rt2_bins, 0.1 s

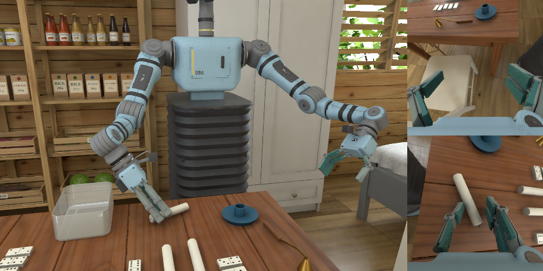R 516 -233 30, 18 56 -81, 97 1 22, 46. L 516 300 79, 27 -68 -68, -96 -21 -17, 120. Camera 1256 -266 438, -94 19 -27, 20 98 0

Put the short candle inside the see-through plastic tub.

0 125 131 127 125 128 139 158 128 128 128 128 128 128 0
